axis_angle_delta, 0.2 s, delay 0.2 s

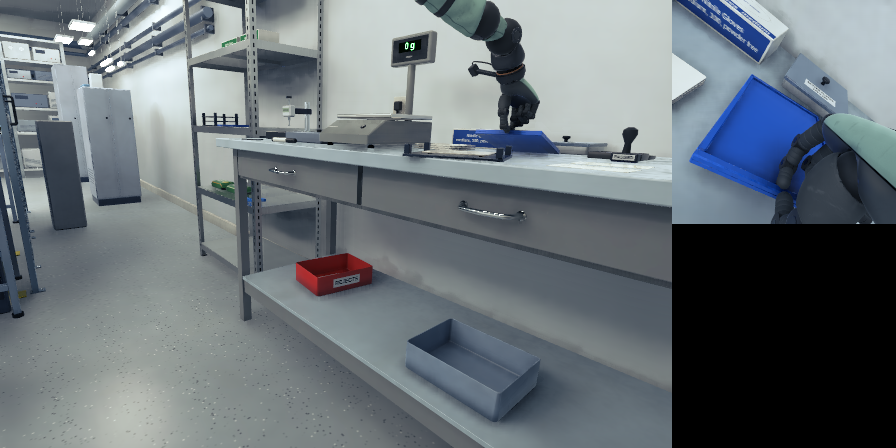R 505 -188 708, -7 -1 -100, 100 -6 -7, 0, tips 15 36 109, 21 52 109, 5 45 63, -12 43 55, -28 40 51. Base. Camera -480 -673 715, 62 74 -25, 77 -64 2

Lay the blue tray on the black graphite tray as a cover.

position: -0.9 0.7 2.7; rotation: -0.07 0.86 -0.51 8.8; thumb: 0.4 2.0 -1.2; index: -0.1 -1.8 -1.4; middle: 0.0 0.0 0.0; ring: 0.0 0.0 0.0; little: 0.0 -0.1 0.0
base: 0.0 0.0 0.0
